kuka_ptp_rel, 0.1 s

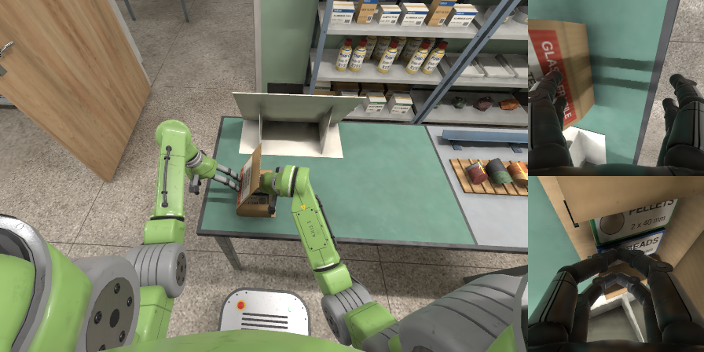R joints -25 -9 21 100 157 98 90, 494 29 898, 42 32 -85, -1 94 35, 0, tips 18 -3 144, 18 6 147, -18 5 147, -18 -5 147. L joints 9 -29 87 44 63 -130 -47, 464 190 929, 1 -26 -96, -2 96 -26, 126, tips 18 74 146, 18 -74 146, -18 -76 146, -18 74 147. Torso joints 764. Base. Head 4 58. Camera 100 5 1596, 53 4 -85, 7 -100 0

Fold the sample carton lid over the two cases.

R: PTP_REL {A1 0.01, A2 -0.19, A3 0.28, A4 -0.30, A5 0.13, A6 -0.27, A7 0.09}
L: PTP_REL {A1 -0.44, A2 0.43, A3 -0.52, A4 1.23, A5 1.25, A6 -1.73, A7 1.90}
SET_torso({t1 0.9})
